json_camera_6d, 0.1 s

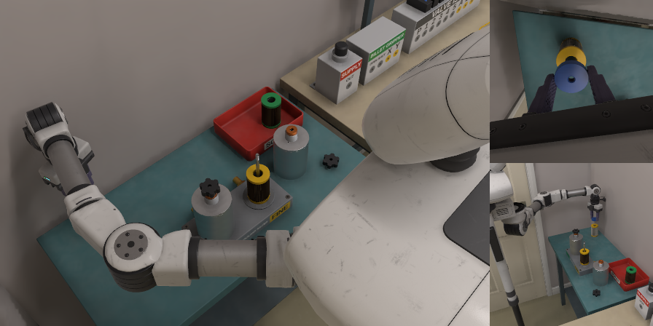R -378 60 1179, 4 63 78, 49 -69 53, 47. Base. Camera 1091, -4 -63 -78
{"arm": {"position": [-0.378, 0.060, 1.179], "rotation": [-0.870, -0.359, 0.340, 0.492, -0.691, 0.530], "gripper": 0.047}, "base": [0.000, 0.000, 0.000]}

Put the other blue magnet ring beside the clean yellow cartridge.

{"arm": {"position": [-0.378, 0.075, 1.200], "rotation": [-0.847, -0.389, 0.361, 0.529, -0.675, 0.515], "gripper": 0.037}, "base": [0.000, 0.000, 0.000]}
